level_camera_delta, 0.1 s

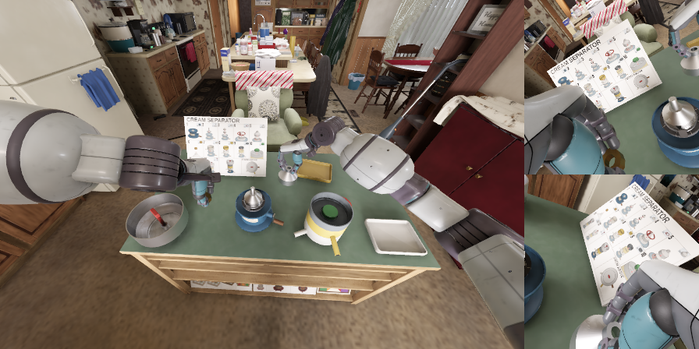R 116 527 567, -1 100 0, -77 0 64, 21, tips 22 36 153, 30 75 154, 6 79 154. L -170 419 334, 0 100 0, 7 0 -100, 27, tips 21 -31 153, 30 -76 154, 6 -79 155. Base. Head 0 45. Camera 1458, 0 71 71, 100 0 0

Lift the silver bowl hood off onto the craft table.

R500538500501500500485t501523493i499487495m501491496 L500499500500500500485t501480495i499508497m501511495 B500500500
